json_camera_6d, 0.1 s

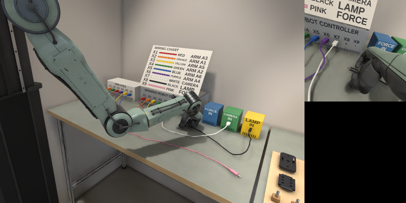R 181 134 1056, -30 76 58, 72 -22 66, 10, tips 22 36 128, 23 78 131, 8 53 90, -14 48 80. Base. Camera 493, 4 -93 -36
{"arm": {"position": [0.181, 0.134, 1.056], "rotation": [-0.625, -0.613, 0.483, 0.722, -0.218, 0.657], "gripper": 0.010, "thumb": [0.022, 0.036, 0.128], "index": [0.023, 0.078, 0.131], "middle": [0.008, 0.053, 0.090], "ring": [-0.014, 0.048, 0.080]}, "base": [0.000, 0.000, 0.000]}

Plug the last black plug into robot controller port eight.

{"arm": {"position": [0.181, 0.136, 1.057], "rotation": [-0.625, -0.613, 0.483, 0.722, -0.219, 0.656], "gripper": 0.011, "thumb": [0.022, 0.035, 0.128], "index": [0.023, 0.078, 0.131], "middle": [0.008, 0.053, 0.090], "ring": [-0.014, 0.048, 0.080]}, "base": [0.000, 0.000, 0.000]}
